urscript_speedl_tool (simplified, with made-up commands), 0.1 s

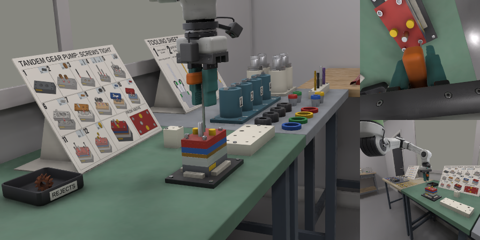R 38 160 914, 0 100 0, 72 0 -70, 21. Base. Camera 1169, -1 21 98, 100 6 0

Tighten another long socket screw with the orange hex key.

speedl(in_tool([-0.001, 0.000, 0.051, 0.00, 0.00, 0.00]), a=5)
rq_move(255)
set_base([0.000, 0.000, 0.00])
